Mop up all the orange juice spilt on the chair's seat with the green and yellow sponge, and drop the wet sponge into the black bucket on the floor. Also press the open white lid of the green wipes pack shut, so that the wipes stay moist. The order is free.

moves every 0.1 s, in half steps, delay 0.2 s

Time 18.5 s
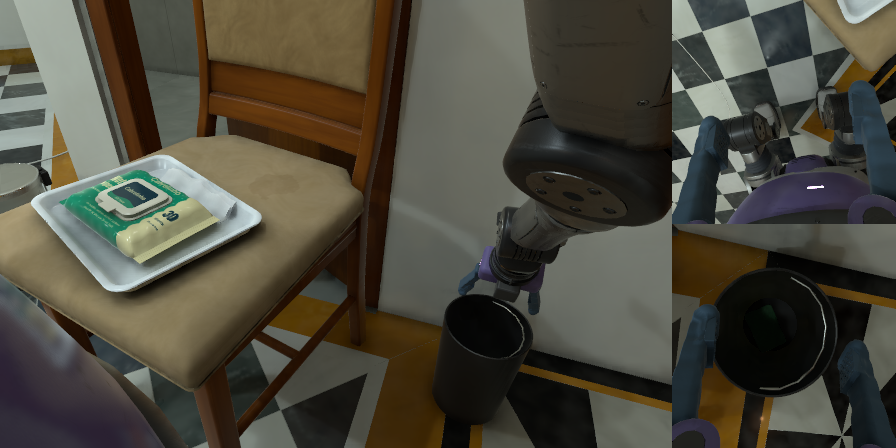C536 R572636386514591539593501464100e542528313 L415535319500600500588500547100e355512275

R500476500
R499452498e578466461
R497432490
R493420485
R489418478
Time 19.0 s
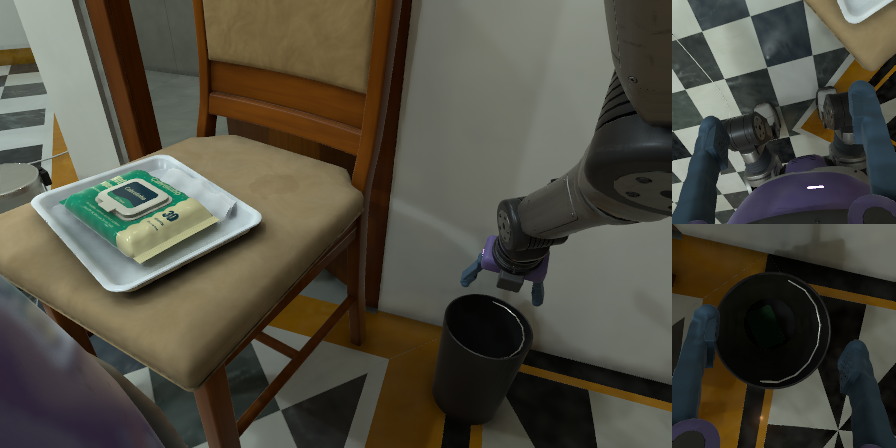C536 R571629386515591539593501464100e551524308 L415535319500600500589500547100e355512275

R486422475
R487438477
R491456484
R495478491
hold
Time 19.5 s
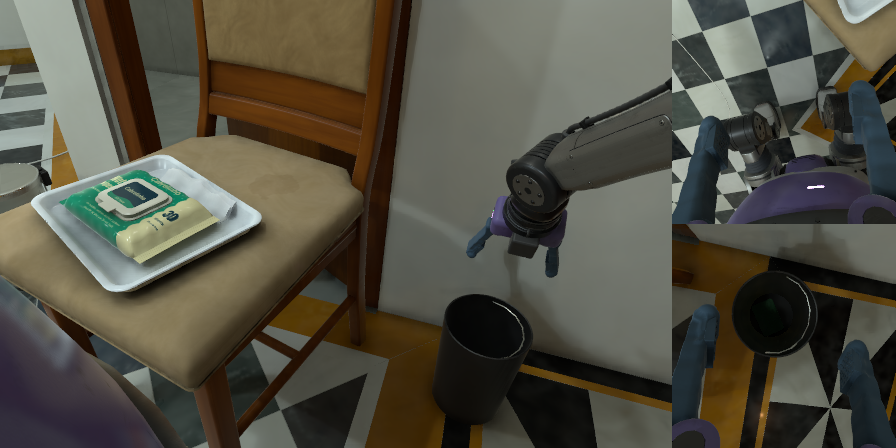C536 R569609380515591539593500464100e570505300 L415535319500600500588500547100e355512275

hold
hold
hold
hold
hold
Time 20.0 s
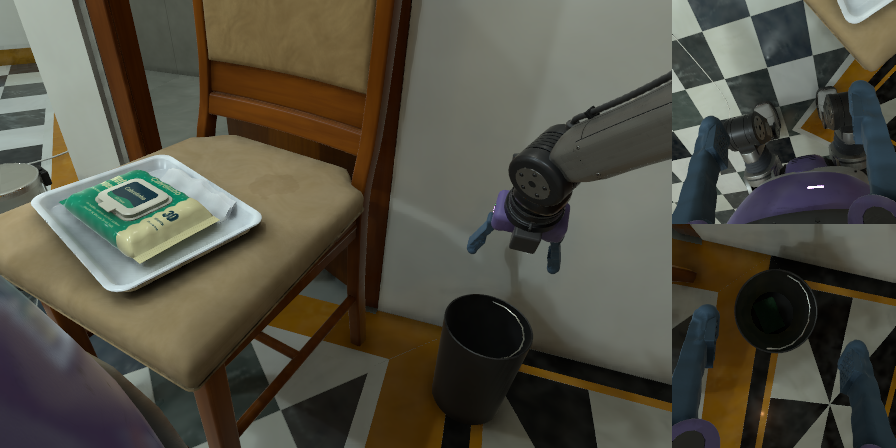C536 R568607379514591539593501464100e572502300 L415535319500600500588500547100e355512275

hold
hold
hold
hold
hold
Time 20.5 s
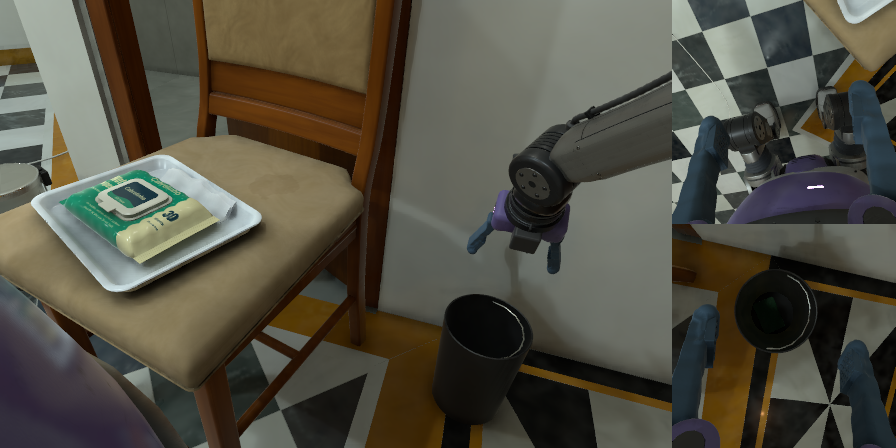C536 R568608379514591539593501464100e572502300 L415535319500600500589500547100e355512275

hold
hold
hold
hold
hold
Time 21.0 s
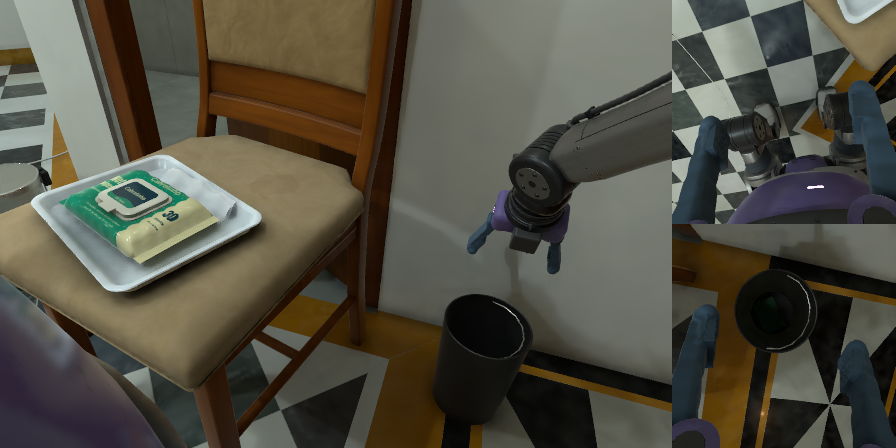C536 R568608379514591539593501464100e572502300 L415535319500600500588500547100e355512275

done
